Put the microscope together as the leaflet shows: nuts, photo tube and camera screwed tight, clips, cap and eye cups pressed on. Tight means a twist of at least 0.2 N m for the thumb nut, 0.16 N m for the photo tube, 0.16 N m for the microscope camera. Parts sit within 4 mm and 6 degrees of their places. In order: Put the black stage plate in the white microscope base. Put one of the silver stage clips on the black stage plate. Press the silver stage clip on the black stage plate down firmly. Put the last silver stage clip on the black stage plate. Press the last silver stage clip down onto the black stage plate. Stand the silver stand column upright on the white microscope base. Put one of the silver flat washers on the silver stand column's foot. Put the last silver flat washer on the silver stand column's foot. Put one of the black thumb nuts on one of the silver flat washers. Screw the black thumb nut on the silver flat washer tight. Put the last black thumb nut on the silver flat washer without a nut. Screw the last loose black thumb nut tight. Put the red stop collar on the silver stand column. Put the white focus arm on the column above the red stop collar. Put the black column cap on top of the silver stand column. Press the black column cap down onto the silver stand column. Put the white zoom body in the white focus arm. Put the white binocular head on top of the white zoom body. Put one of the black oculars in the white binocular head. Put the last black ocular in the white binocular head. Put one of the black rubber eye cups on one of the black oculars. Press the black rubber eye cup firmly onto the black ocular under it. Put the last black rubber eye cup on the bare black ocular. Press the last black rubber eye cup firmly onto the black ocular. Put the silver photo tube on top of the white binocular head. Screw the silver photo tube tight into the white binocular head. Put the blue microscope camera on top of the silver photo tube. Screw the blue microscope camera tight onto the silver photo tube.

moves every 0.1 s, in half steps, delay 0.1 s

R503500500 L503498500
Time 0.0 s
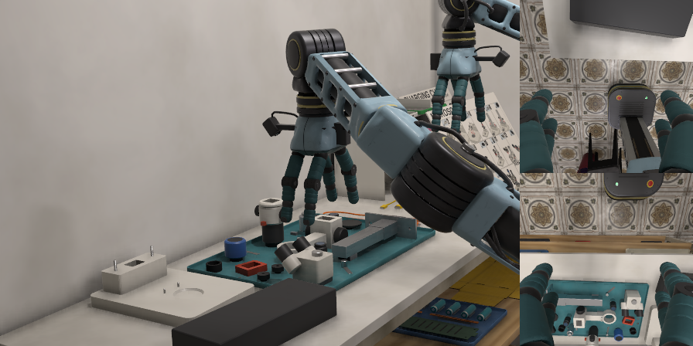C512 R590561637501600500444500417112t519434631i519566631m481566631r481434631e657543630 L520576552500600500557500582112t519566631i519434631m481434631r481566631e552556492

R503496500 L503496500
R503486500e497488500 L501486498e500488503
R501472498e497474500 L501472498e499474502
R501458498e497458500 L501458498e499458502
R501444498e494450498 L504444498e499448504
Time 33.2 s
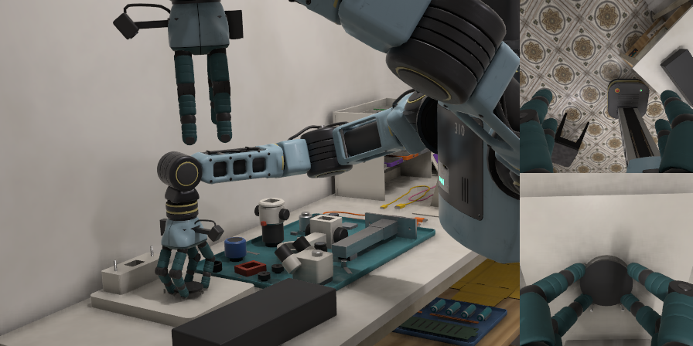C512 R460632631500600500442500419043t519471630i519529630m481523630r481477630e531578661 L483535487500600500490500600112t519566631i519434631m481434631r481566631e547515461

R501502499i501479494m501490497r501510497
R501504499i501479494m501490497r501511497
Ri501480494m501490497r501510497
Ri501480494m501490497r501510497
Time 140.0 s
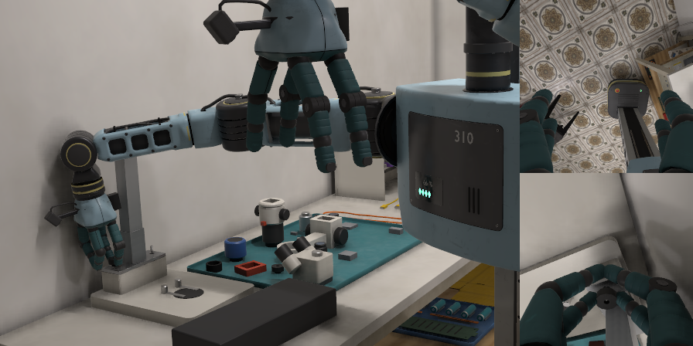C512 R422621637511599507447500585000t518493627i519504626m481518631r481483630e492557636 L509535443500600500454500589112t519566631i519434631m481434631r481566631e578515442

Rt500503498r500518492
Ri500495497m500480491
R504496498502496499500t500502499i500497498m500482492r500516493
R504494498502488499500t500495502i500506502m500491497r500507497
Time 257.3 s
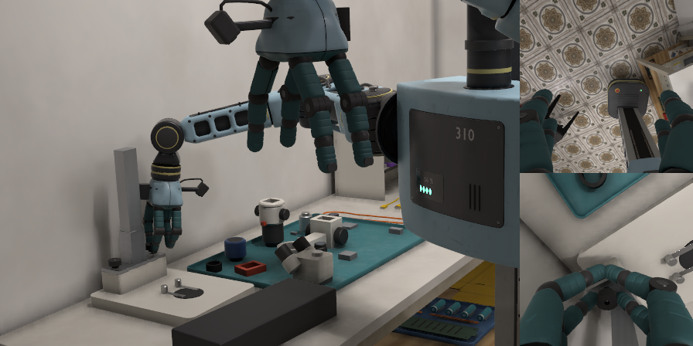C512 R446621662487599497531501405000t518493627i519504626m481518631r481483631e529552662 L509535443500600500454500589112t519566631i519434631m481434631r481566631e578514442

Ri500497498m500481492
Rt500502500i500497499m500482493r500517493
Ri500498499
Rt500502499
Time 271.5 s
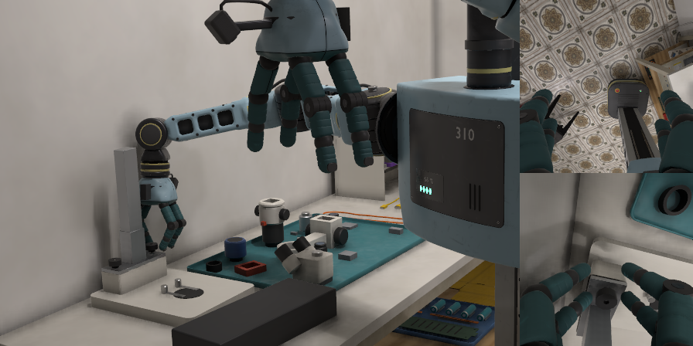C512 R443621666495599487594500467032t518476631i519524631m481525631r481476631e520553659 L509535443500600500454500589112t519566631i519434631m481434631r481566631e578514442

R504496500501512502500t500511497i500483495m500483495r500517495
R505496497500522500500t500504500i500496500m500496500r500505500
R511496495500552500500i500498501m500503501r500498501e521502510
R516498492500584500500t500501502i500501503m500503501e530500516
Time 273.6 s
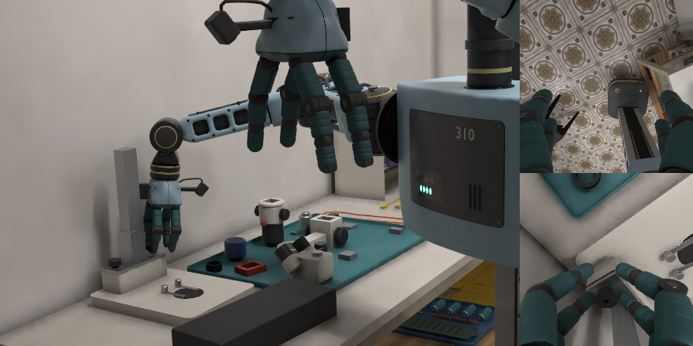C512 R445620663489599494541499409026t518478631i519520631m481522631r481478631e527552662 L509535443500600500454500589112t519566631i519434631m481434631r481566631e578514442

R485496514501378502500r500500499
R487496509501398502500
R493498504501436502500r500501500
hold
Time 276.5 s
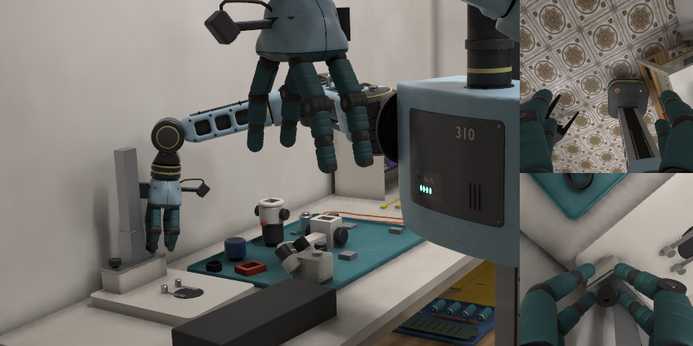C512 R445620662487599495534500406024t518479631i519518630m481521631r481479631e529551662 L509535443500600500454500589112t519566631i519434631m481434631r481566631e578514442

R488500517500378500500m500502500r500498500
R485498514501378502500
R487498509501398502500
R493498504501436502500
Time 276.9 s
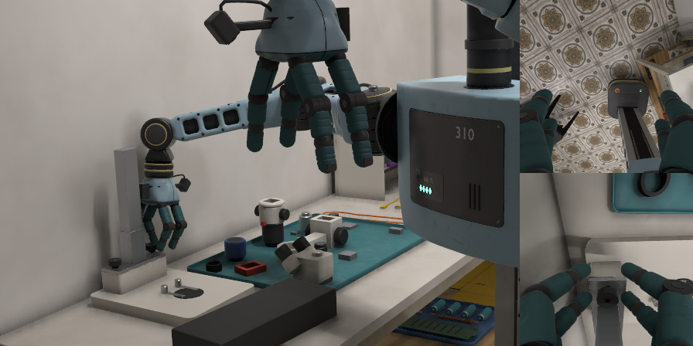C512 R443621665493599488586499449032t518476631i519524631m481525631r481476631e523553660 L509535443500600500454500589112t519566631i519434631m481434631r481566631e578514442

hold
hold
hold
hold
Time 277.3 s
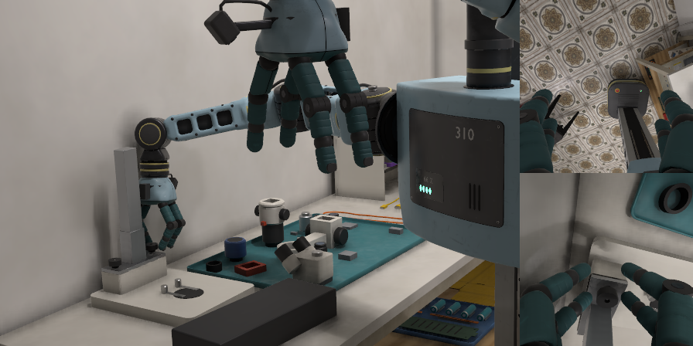C512 R443621665495599487594500467032t518476631i519524631m481525631r481476631e520553659 L510535443500600500454500589112t519566631i519434631m481434631r481566631e578514442

R505498502503502501500t500506500i500495500m500495500r500505500
R506498504503504501500t500503500i500497500m500497500r500503500
R508496503503510501500t500511497i500483495m500483495r500517495
R508496498500522500500t500505500i500496500m500496500r500504500
R511498495500552500500i500497501m500502501r500500501
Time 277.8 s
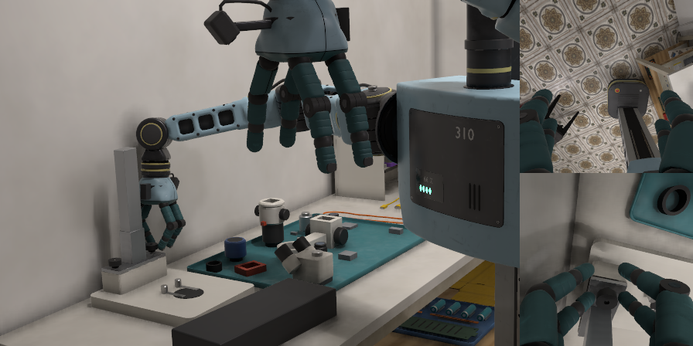C512 R443621666495599488593501464021t518481630i519518630m481520630r481481630e520553659 L509535443500600500454500589112t519566631i519434631m481434631r481566631e578514442

R516498492500584500500i500502502m500500501e532500515
R518498487500606500500t500508496i500486494m500483494r500516494e537500515
R517496485498616501500t500520490i500470484m500467484r500532484
R512496480498618501500t500521489i500468480m500464480r500536480
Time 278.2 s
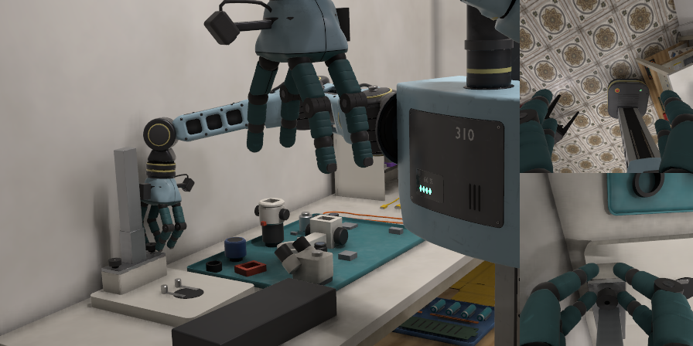C512 R445621665491599492572501431011t518486630i519513630m481519631r481482631e525553661 L509535443500600500454500589112t519566631i519434631m481434631r481566631e578514442

R510496479498612501500t500513494i500480488m500467482r500532483
R505496484498580501500t500510495i500484491m500470484r500528485
R503496492498544501500t500509496i500486492m500472486r500526487
Rt500508497i500488493m500474488r500524488
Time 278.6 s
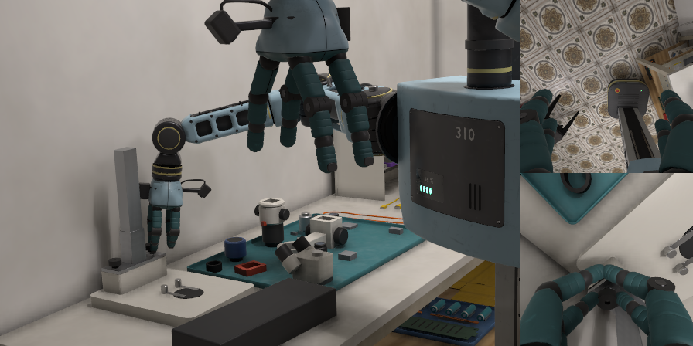C512 R446621662487599498519501402000t518493627i519503626m481518631r481484630e529551663 L510535443500600500454500589112t519566631i519434631m481434631r481566631e578514442

Rt500506497i500490494m500476489r500523489
Rt500506497i500491495m500477490r500521490
Rt500505498i500492496m500478491r500520491
R500496500500496500500t500503499i500494497m500480492r500517493
R498496501501492502500t500496501i500505501m500490496r500508497
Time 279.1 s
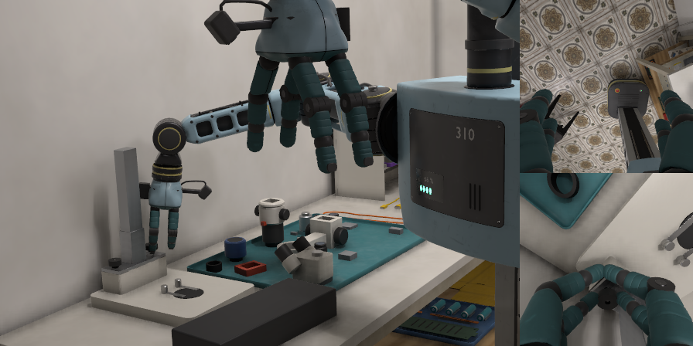C512 R446621662487599499511500401000t518492628i519503626m481518631r481484630e529551663 L509535443500600500454500589112t519566631i519434631m481434631r481566631e578514442

R498496505501468502500t500487503i500516504m500501499r500496500
R495496512501434502500t500485503i500520504m500506500r500492500
R493496517500402500500m500506500r500492500
R491498518500384500500
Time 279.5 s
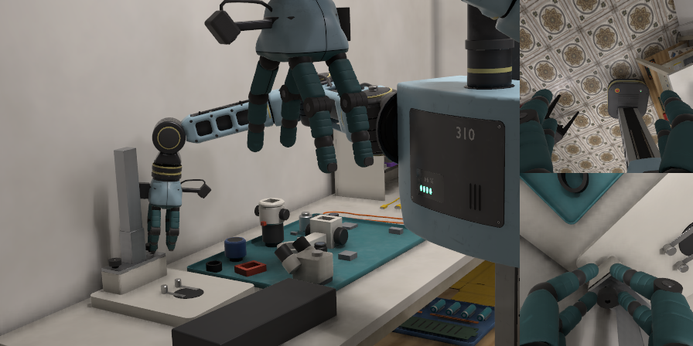C512 R446620662487599497527501404018t518481630i519515629m481521631r481481630e529551662 L510535443500600500454500589112t519566631i519434631m481434631r481566631e578514442

R490498516500378500500m500502500r500498500
R487498513501378502500
R489498510501398502500m500499500
R493498504501436502500
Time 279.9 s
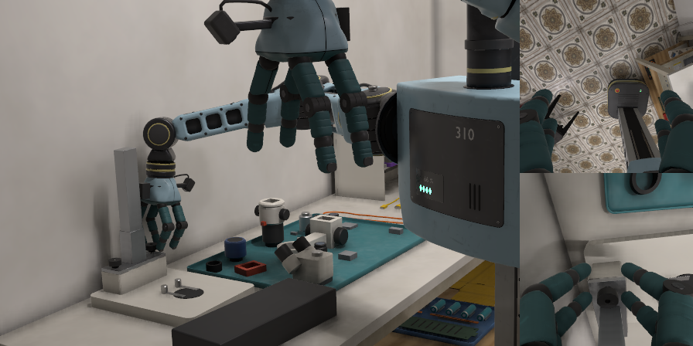C512 R444620665492599489581500442031t518476631i519524631m481525631r481475631e523552661 L509535443500600500454500589112t519566631i519434631m481434631r481566631e578514442

hold
hold
hold
hold
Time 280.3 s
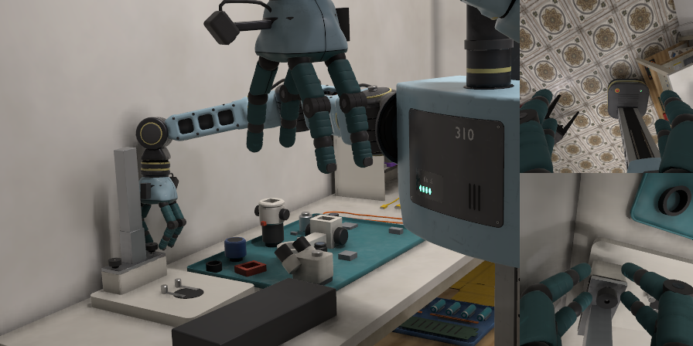C512 R443620666495599487594501466032t518476631i519524631m481524631r481475631e520553659 L509535443500600500454500589112t519566631i519434631m481434631r481566631e578514442

R502498499500502500500t500506500i500495500m500494500r500505500
R503500496500506500500t500502500i500497500m500496500r500503500
R503498496500512500500t500511496i500483495m500483494r500517495
R507498496500522500500t500505500i500496500m500500501r500504500
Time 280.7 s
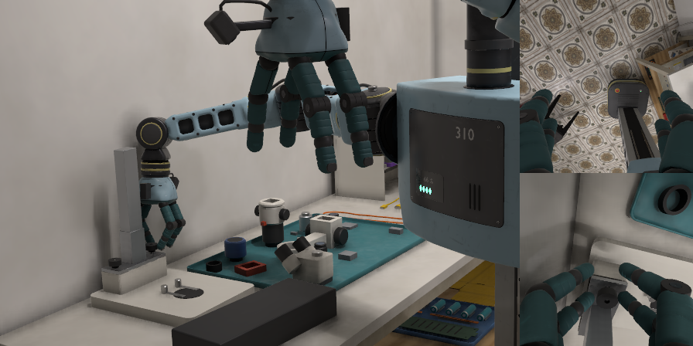C512 R443620666495599488594501465025t518480631i519521630m481521631r481479630e520553659 L509535443500600500454500589112t519566631i519434631m481434631r481566631e578514442

R511498495500552500500t500503501i500498501m500502501r500499501
R515498490500582500500t500500502i500500502r500497501e531500513
R516498487500606500500t500504498i500492498m500488496r500510497e535500516
R517498485500616500500t500516493i500476489m500472488r500527489
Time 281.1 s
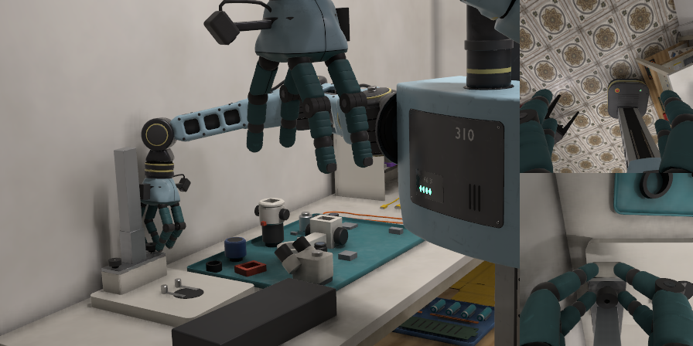C512 R444621665491599490578501437014t518485631i519515630m481521631r481480631e523552660 L509535443500600500454500589112t519566631i519434631m481434631r481566631e578514442

R513498482498618501500t500523487i500467479m500462478r500537479
R511498481498612501500t500516492i500476485m500465481r500533482
R508498485498580501500t500510495i500484490m500469484r500529485
R504498491498544501500t500508496i500487492m500472486r500526487
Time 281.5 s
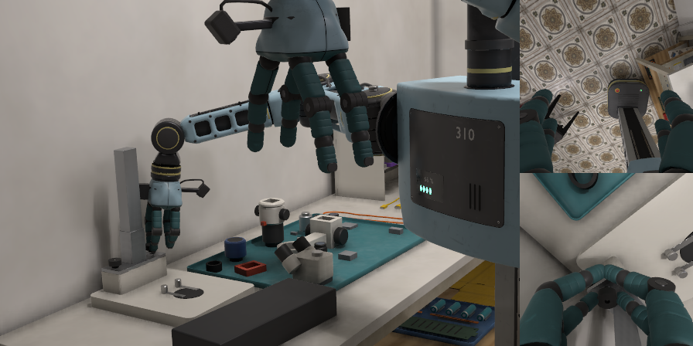C512 R446621662487599498523501403000t518493627i519503626m481518631r481484630e529552662 L510535443500600500454500589112t519566631i519434631m481434631r481566631e578514442

Rt500507497i500489494m500474488r500524489
Rt500506498i500490495m500475489r500523490
Ri500491495m500476489r500522490
Rt500505498i500492496m500477490r500521491
R502498499500498500500t500504498i500494497m500480492r500519492
R501496502499492498500t500496501i500504501m500490496r500509497
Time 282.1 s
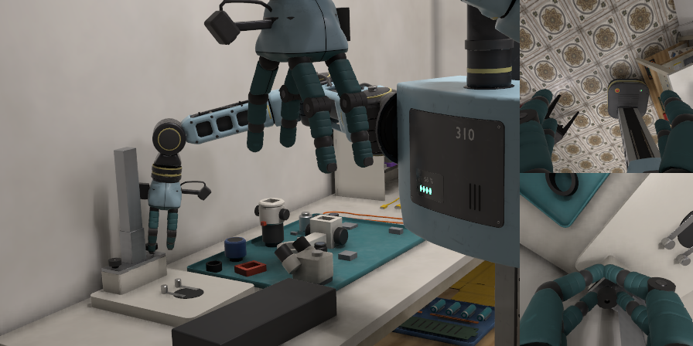C512 R446621661486599499511500401000t518492628i519504626m481518631r481483630e529551662 L509535443500600500454500589112t519566631i519434631m481434631r481566631e578514442

R498496505499468498500t500487503i500516504m500502500r500497500
R496496511500432500500t500485503i500520504m500506500r500493500
R494496514500402500500t500488502m500506500r500492500
R493498517501386502500
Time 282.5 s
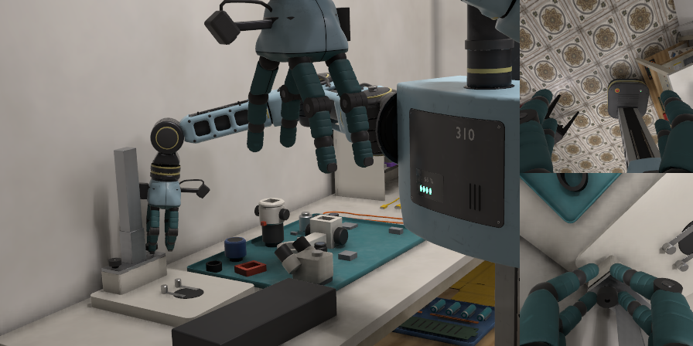C512 R445620662487599496527500404017t518482630i519515630m481521631r481481631e528551662 L509535443500600500454500589112t519566631i519434631m481434631r481566631e578514442

R490498516501380502500m500502500r500498500
R488498515501378502500
R487498511501398502500m500499500
R494498505501436502500
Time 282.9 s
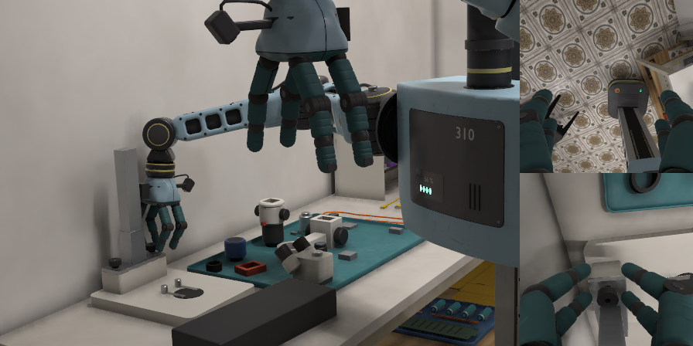C512 R444620665492599489581500441032t518476631i519524631m481525631r481476631e523552660 L509535443500600500454500589112t519566631i519434631m481434631r481566631e578514442

R498498501503470501500
hold
hold
R502498499500500500500
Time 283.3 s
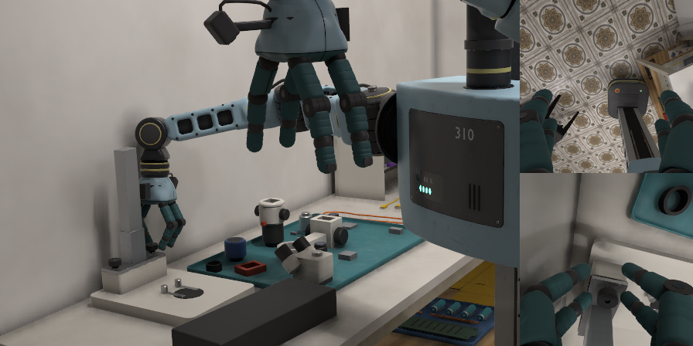C512 R443620666495599488594500467032t518476631i519524631m481524631r481476631e520553659 L509535443500600500454500589112t519566631i519434631m481434631r481566631e578514442

hold
hold
R504498498500502500500t500506500i500495500m500494500r500505500
R507498496501506502500t500503500i500497500m500496500r500503500
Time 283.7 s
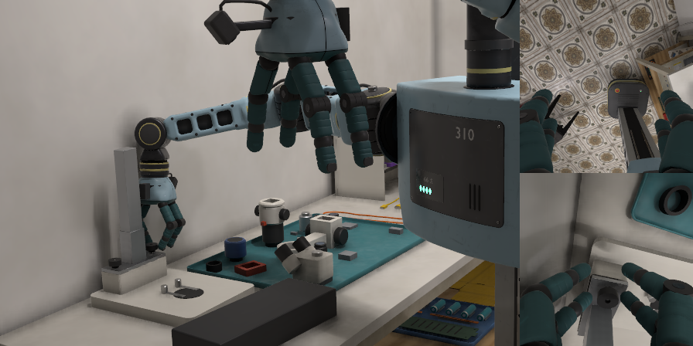C512 R443620666495599488594500467032t518476631i519524631m481524631r481476631e520553659 L509535443500600500454500589112t519566631i519434631m481434631r481566631e578514442

R507498496501512502500t500511496i500483495m500483494r500517495
R507498496498522501500t500505500i500496500m500495500r500504500
R511498495498552501500t500503501i500498501m500501501r500498501
R515496490500582500500t500500502i500500502m500502501e532500515
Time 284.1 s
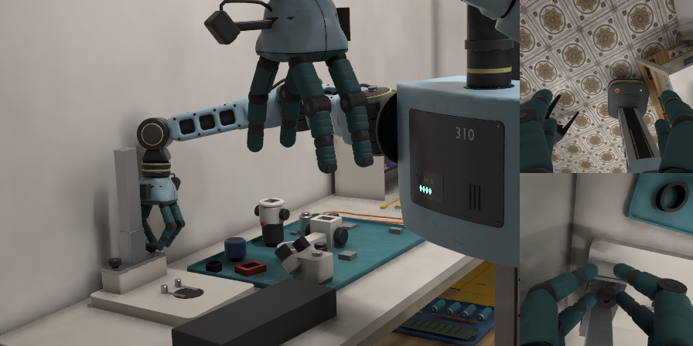C512 R443621665494599488592501461013t518485629i519514629m481518630r481482630e521553660 L509535443500600500454500589112t519566631i519434631m481434631r481566631e578514442

R517496485500606500500t500504498i500492498m500489496r500510497
R516496483500614500500t500516493i500476489m500472488r500527489
R514498479498618501500t500522488i500467480m500463479r500537479
R510498479498612501500t500516492i500477485m500466481r500534481
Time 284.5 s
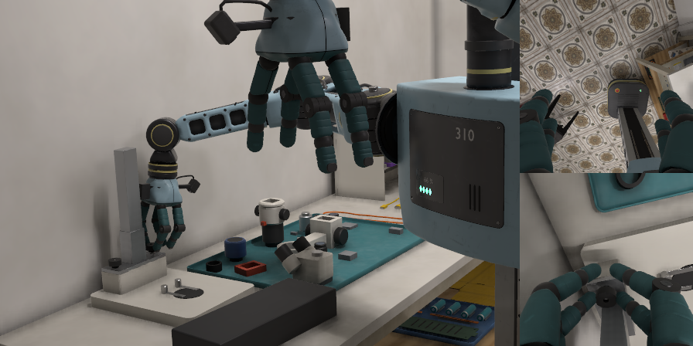C512 R445620663489599493560501420001t518490628i519507628m481517631r481482631e527552662 L509535443500600500454500589112t519566631i519434631m481434631r481566631e578514442

R508496485498582501500t500510495i500484490m500470484r500530484
Rt500508497i500488493m500474487r500527487
Rt500506497i500490494m500476488r500525488
Rt500506498i500491496m500477490r500523490
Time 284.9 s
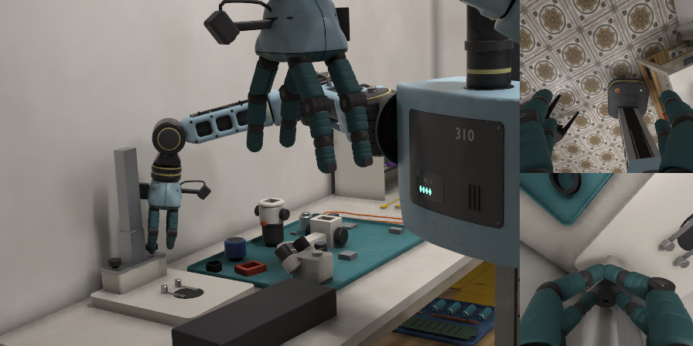C512 R446620661486599499513501401000t518493627i519503626m481516631r481482631e529551662 L509535443500600500454500589112t519566631i519434631m481434631r481566631e578514442

Rt500505498i500493496m500479491r500522491
Rt500504498i500493496m500480491r500521491
R504498500500498500500t500502499i500495498m500482493r500519493
R504498503500492500500t500495501i500505501m500492496r500509496
R504500507500468500500t500487503i500516504m500503500r500498500
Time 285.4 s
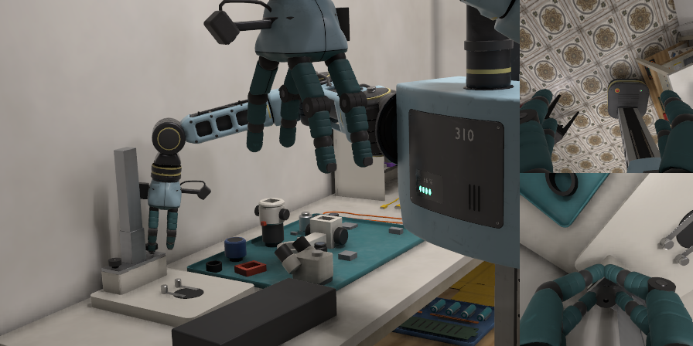C512 R446620661486599499512501401000t518492628i519504627m481517631r481482631e529551662 L509535443500600500454500589112t519566631i519434631m481434631r481566631e578514442

R500500513500432500500t500485503i500519504m500507500r500494500
R497498517500402500500m500507500r500494500
R491498518500386500500
R488498515500380500500m500502500r500498500
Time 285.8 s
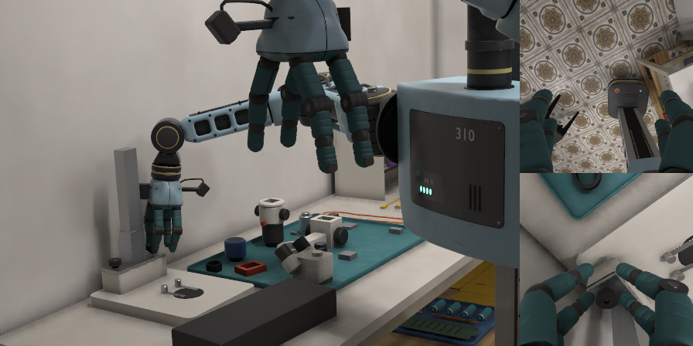C512 R446621663488599495541500409026t518478631i519520630m481522631r481478631e528551662 L510535443500600500454500589112t519566631i519434631m481434631r481566631e578514442

R486500512500378500500
R487498506501398502500
R493498504501436502500
R498498501501470502500
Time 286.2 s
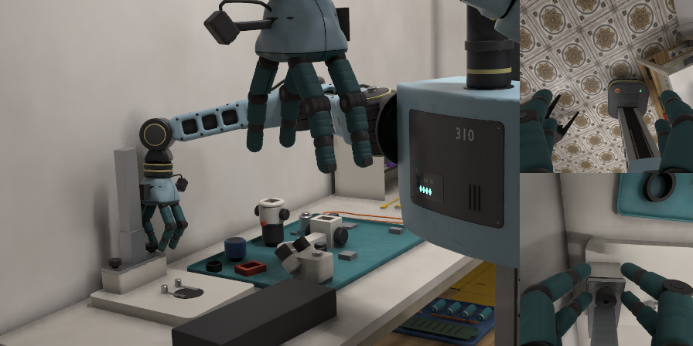C512 R444621665494599488589500455031t518476631i519523631m481524631r481476631e521553660 L509535443500600500454500589112t519566631i519434631m481434631r481566631e578514442

hold
hold
hold
R502496499500502500500t500506500i500495500m500495500r500505500
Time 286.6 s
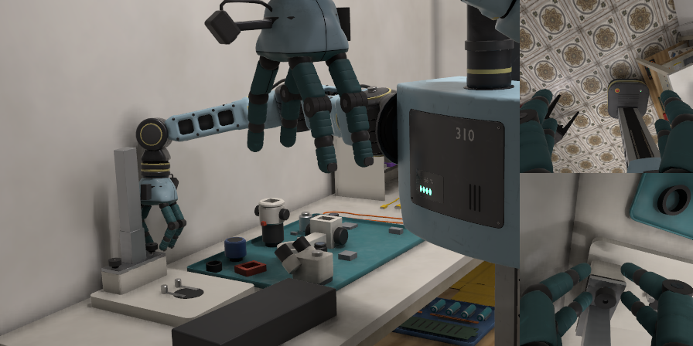C512 R443621665495599487594500467031t518476631i519523631m481524631r481476631e520553659 L510535443500600500454500589112t519566631i519434631m481434631r481566631e578514442

R500494500500506500500t500502500i500497500m500497500r500503500
R502494499500512500500t500511497i500483495m500483495r500517495
R504496498501524502500t500505500i500496500m500496500r500504500
R509496496501552502500i500497501m500502501r500500501e521500512
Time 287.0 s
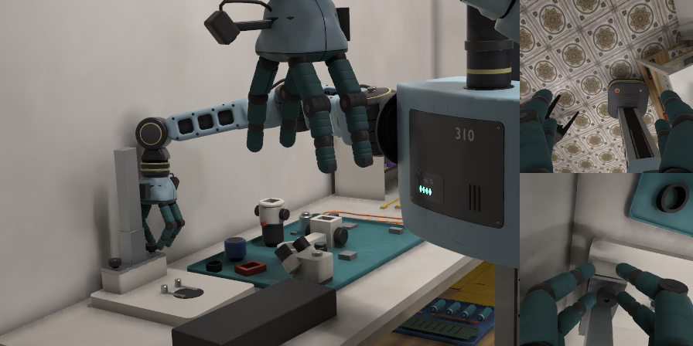C512 R443620665495599488593500463015t518483630i519514629m481519630r481482630e520553659 L509535443500600500454500589112t519566631i519434631m481434631r481566631e578514442

R514496493500584500500i500502502m500500501r500499501e535500516
R518496487498606501500t500508496i500486494m500483493r500516494
R517498485498614501500t500518491i500472485m500469485r500530485
R515498481498618501500t500519489i500470481m500465480r500533481
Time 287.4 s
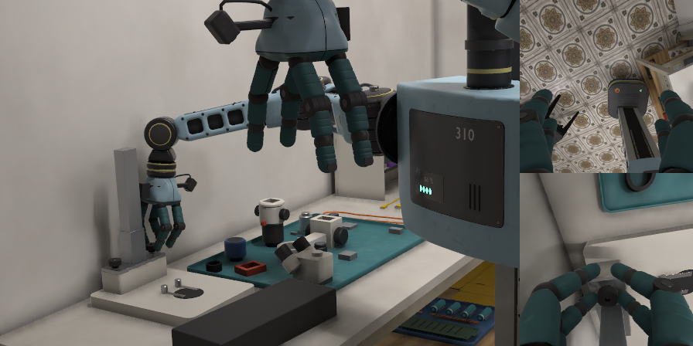C512 R445620664489599492566501425003t518489629i519508628m481519631r481483630e525553661 L509535443500600500454500589112t519566631i519434631m481434631r481566631e578514442

R512496480498612501500t500511494i500482489m500468483r500530483
R508496485498582501500t500509495i500486491m500471485r500528485
Rt500508496i500487492m500472486r500526486
Ri500488493m500473487r500526487
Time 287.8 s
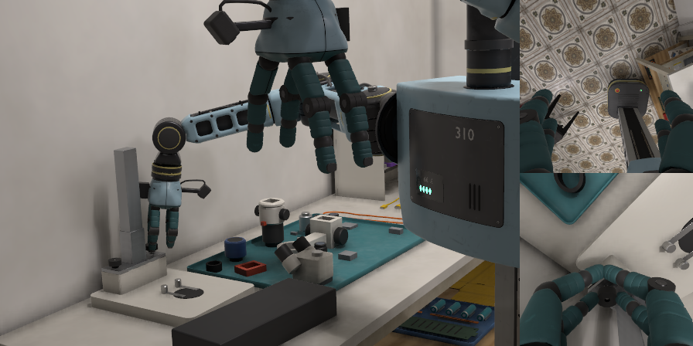C512 R446620661486599499515501401000t518492627i519503625m481518630r481484630e529551663 L509535443500600500454500589112t519566631i519434631m481434631r481566631e578514442

Rt500508497r500525487
hold
R504496498500500500500t500507497m500474488r500525488
Ri500489494r500524488
Rm500475488
R504498498500496500500t500505498i500492496m500477490r500521490
R504500500500490500500t500497501i500503501m500488496r500510496
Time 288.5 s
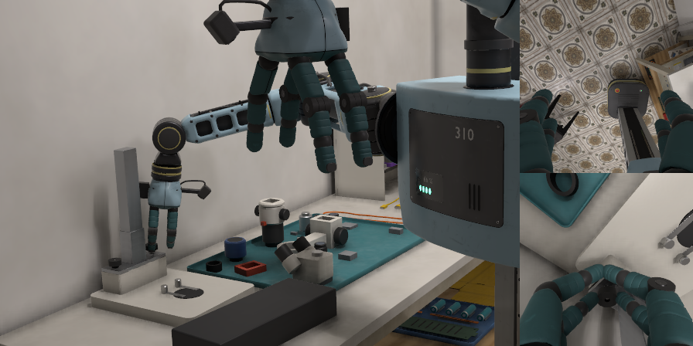C512 R446620661486599499511500401000t518492627i519503626m481518630r481484630e529551663 L509535443500600500454500589112t519566631i519434631m481434631r481566631e578514442

R504502503500468500500t500487503i500516504m500501500r500497500
R501502511500434500500t500485504i500520505m500506501r500493501
R496502515500402500500i500517504m500507501r500493501
R491500518500386500500t500494501m500506501r500494501
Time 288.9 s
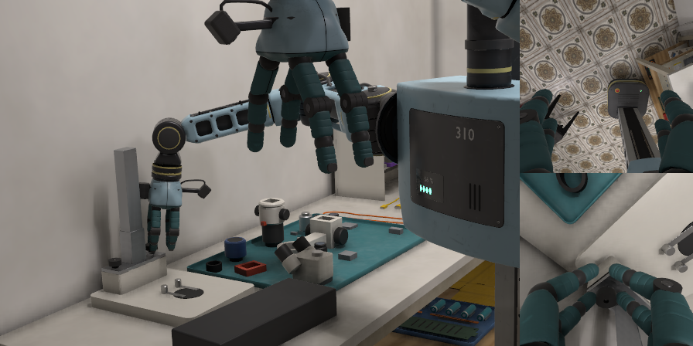C512 R446621662487599497527500404017t518482630i519514629m481519631r481480630e529551662 L510535443500600500454500589112t519566631i519434631m481434631r481566631e578514442

R488500517500380500500t500498500m500503500r500498500
R487498513501378502500m500501500
R488498508501398502500
R493498504501434502500
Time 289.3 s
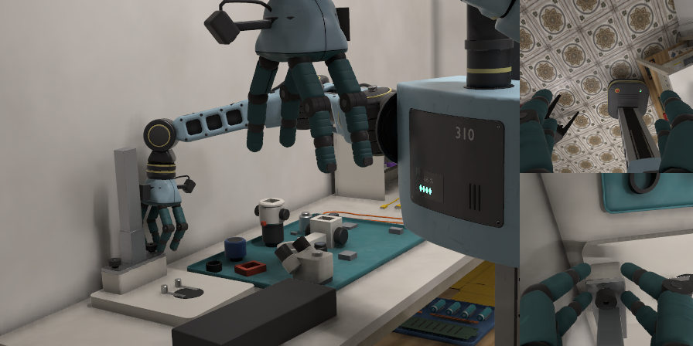C512 R444621665492599489581500441031t518476631i519523631m481525631r481475631e523552661 L509535443500600500454500589112t519566631i519434631m481434631r481566631e578514442

hold
hold
hold
hold
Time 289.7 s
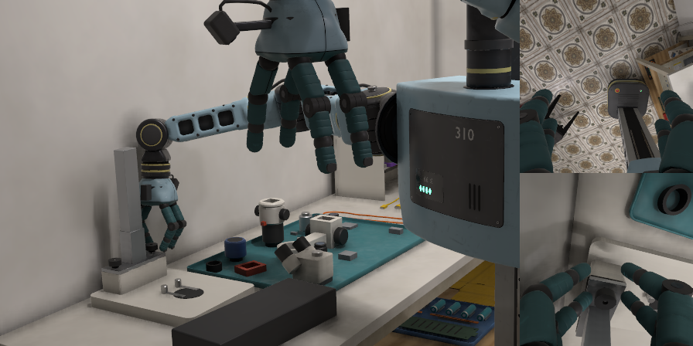C512 R443621665495599487594500467031t518476631i519523631m481525631r481476631e520553659 L509535443500600500454500589112t519566631i519434631m481434631r481566631e578514442

R498496501501504502500t500505500i500495500m500494500r500506500
R496496500503506501500m500489500r500510500
R497496499501512502500t500505500i500495500m500495500r500505500
R504498498500524500500t500505500i500495500m500499500r500505500
